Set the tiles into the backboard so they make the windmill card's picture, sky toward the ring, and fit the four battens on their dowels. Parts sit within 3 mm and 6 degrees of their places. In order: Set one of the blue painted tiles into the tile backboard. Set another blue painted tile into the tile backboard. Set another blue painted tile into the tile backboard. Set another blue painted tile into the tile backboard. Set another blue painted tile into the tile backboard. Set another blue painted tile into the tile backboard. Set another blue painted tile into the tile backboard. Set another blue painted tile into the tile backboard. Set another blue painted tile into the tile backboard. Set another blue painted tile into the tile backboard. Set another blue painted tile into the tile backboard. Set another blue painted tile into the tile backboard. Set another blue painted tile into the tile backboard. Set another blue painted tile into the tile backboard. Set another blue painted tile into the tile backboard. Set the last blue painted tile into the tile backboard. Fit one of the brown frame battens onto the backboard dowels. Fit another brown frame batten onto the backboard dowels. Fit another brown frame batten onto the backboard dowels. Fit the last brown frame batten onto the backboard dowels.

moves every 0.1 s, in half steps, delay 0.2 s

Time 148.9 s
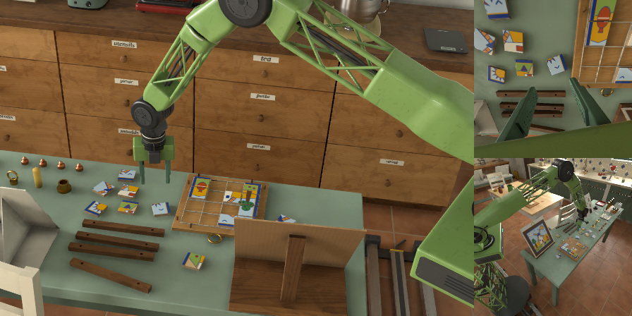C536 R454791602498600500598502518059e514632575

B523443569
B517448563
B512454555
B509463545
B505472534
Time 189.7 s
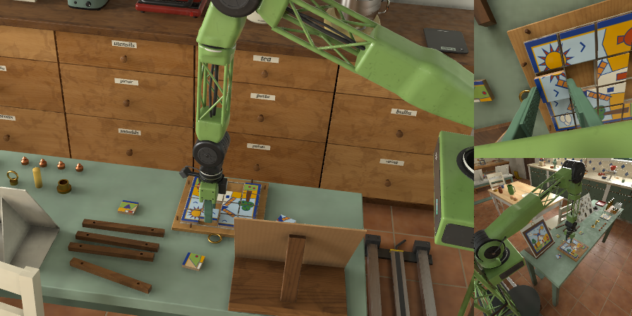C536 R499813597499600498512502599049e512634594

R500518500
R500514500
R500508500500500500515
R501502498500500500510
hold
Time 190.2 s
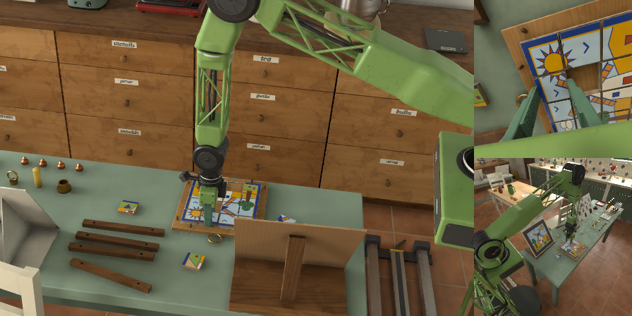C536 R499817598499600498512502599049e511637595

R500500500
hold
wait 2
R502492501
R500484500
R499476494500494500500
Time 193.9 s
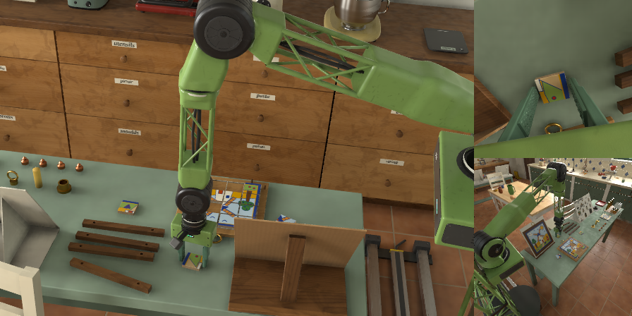C536 R490819557502600498404502528050e504640557

R500498500
R500490500500500500494
R500478500
R501464498
R499458497
R498466499
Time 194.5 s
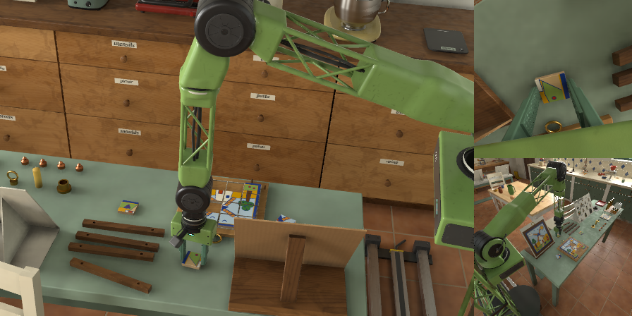C536 R490816557501600498404502528049e505636557

R497478501
hold
hold
hold
hold
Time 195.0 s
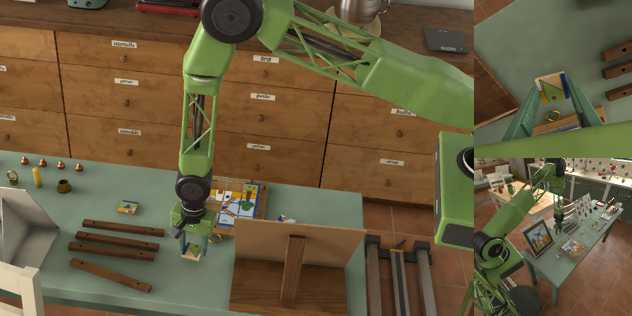C536 R490810557502600498404502528049e507631557

R503500507500504500500
R507500519500508500500
R516500544500520500500
R527500568500536500500
R535500588500546500500
R539498600501552498500
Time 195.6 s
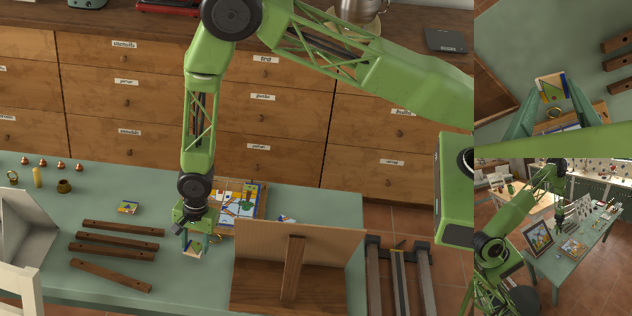C536 R492810564501600498408502539049e508631565

R540498606501556498500
R541500607500556500500
R541502607500554500500
R539502608500556500500
R539502608500556500500
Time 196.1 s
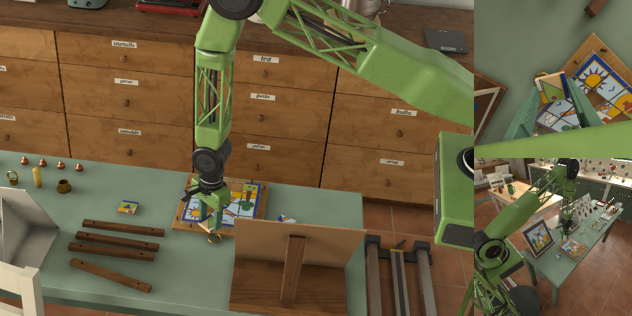C536 R502810591501600498438502578049e513630592

R540502609500556500500
R540504609500554500500
R540508606500554500500
R539510596500550500500
R535510581500542500500
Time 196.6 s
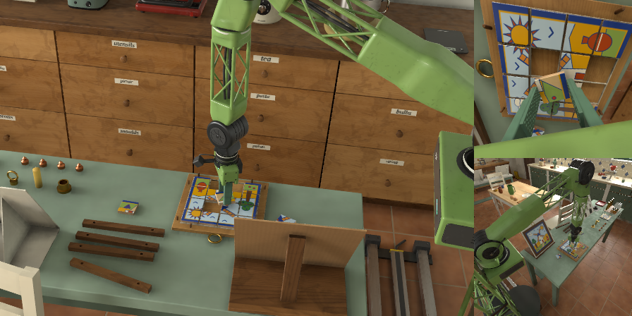C536 R512810620500600498485502599049e522631619

R522508553502526501500
R509506526502512501500
R504502505500506500500
R503502499
R500500500500500500500
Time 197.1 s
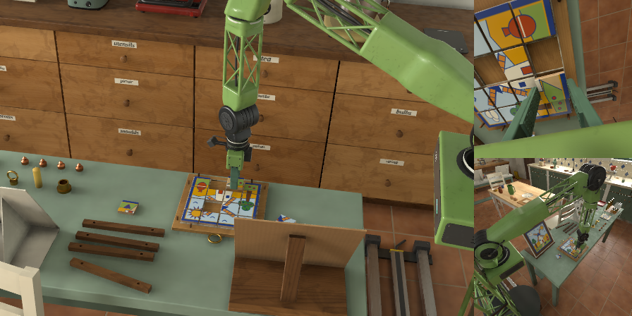C536 R517813636499600498513502599049e527633631

hold
hold
hold
R500504500
R498508499
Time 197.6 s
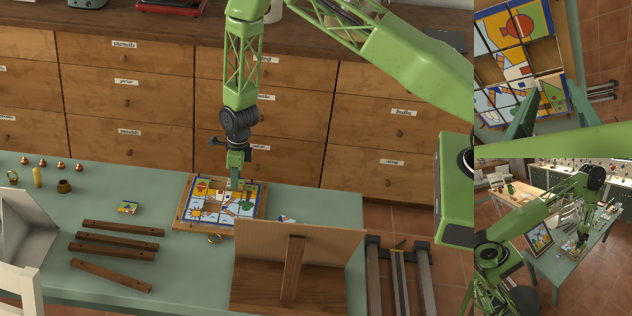C536 R518813636499600498513502599049e527633631

R498510499
R498510499
R500508500
R500506500
R500504500
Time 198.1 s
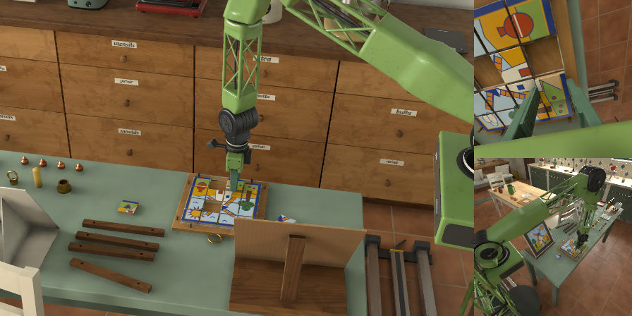C536 R517815635499600498513502599049e527635631

R500502500500500500514
R500500500500500500505
R501500498
hold
hold
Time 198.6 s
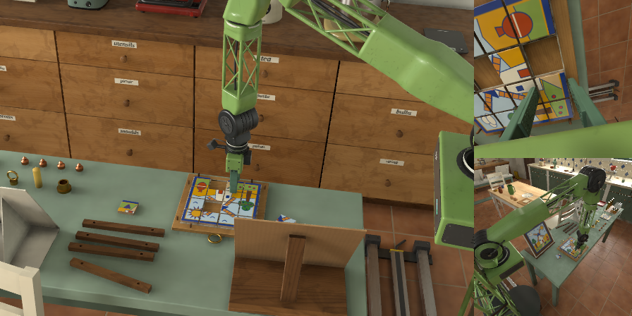C536 R517815635499600498513502599054e526636631

hold
R500496500
R501490498
R506482494500494500500
R512478489500490500505
R517484485500484500500
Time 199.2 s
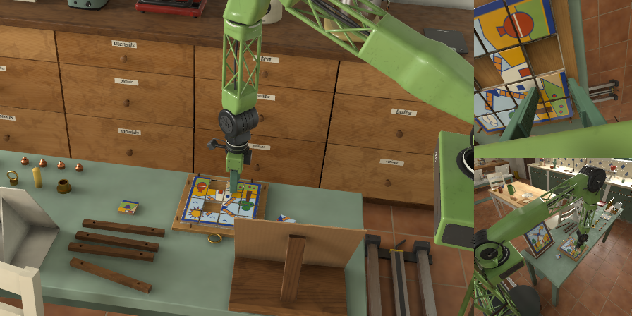C536 R518814635499600498513502599054e527634630

R521494480500482500500
R523500477500480500500
R523500477500480500500
R522500478500480500500
R527500475500476500500
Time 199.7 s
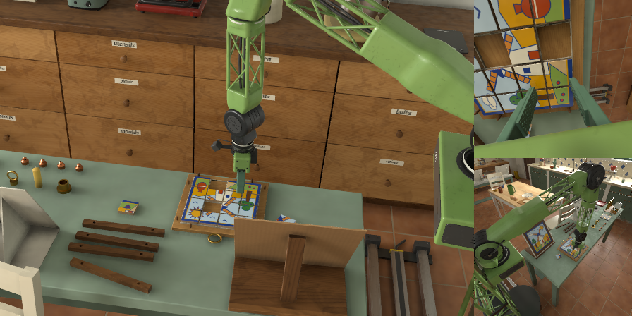C536 R523811630500600498497502600059e527631628

R551498450500452500500
R577496424498430499500
R592500410498418499500
R590504409500418500500
R579508421500426500500
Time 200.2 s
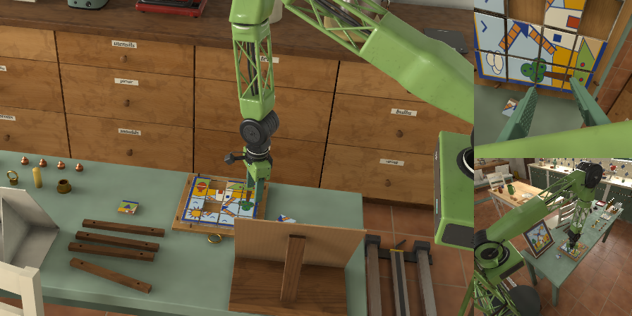C536 R537811617500600498454502589059e523632622

R565512435500438500500
R542512458498458499500
R522508478498478499500
R508504491
R504504498
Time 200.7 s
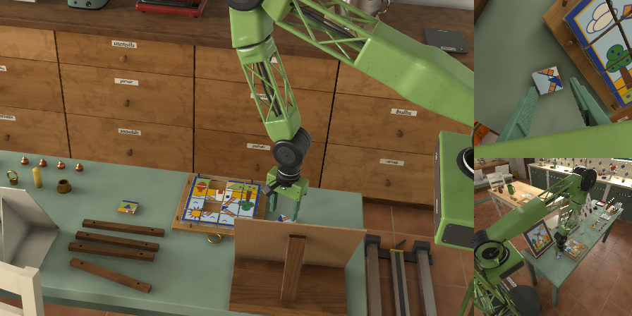C536 R554813600501600498414502551059e517641616

hold
hold
hold
hold
R498510499
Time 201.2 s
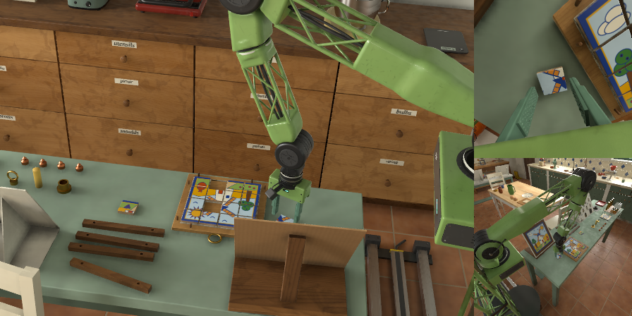C536 R555814599501600498413502550059e517641616

R499520497
R501526498500502500500
R500524500
R500516500
R500508500
hold
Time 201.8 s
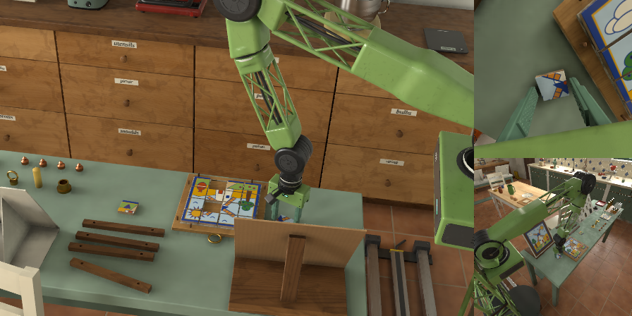C536 R555819599501600498414502551059e515648616

R499500502500500500486
hold
R500500500
hold
hold
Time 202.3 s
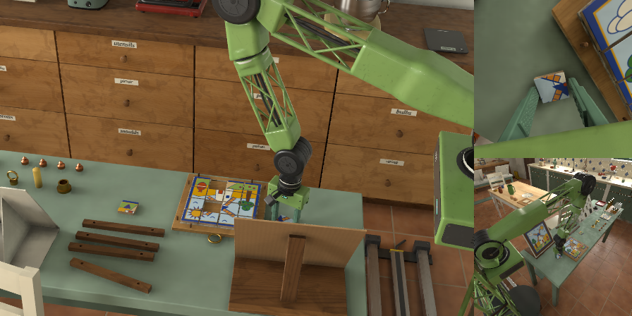C536 R555820599501600498414502550050e515648616

hold
R500498500500500500494
R500488500
R500476500
R501464498
R501460498
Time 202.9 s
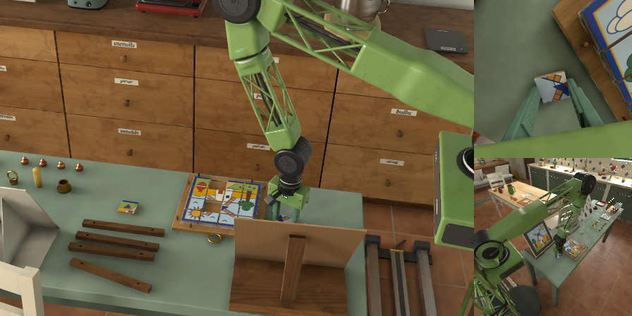C536 R555818599501600498414502550049e516645616

R500466500
R500480500
R500490500
hold
R500500500
